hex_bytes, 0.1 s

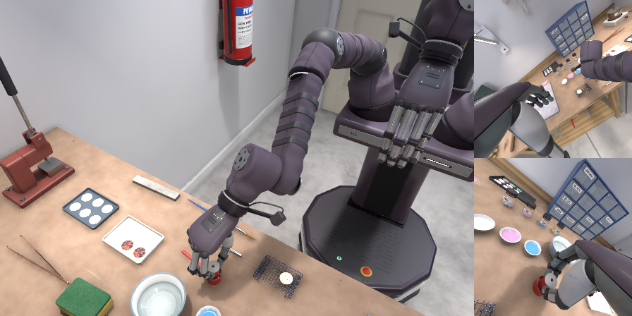R -53 680 399, -9 100 -4, -73 -9 -67, 9, tips 15 27 140, 24 52 141, 6 52 140, -10 36 58, -23 36 52. L 305 423 526, 0 100 0, 54 0 84, 114, tips 15 24 137, 21 -109 141, 4 -109 141, -13 -110 136, -28 -111 118. Camera 719, 0 67 74, 100 0 0

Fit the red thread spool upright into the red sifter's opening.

8027FF809800800800FFF800800800800800800800800800800800800800800800800800800800800800000800800800800800800800800800800800800800800800
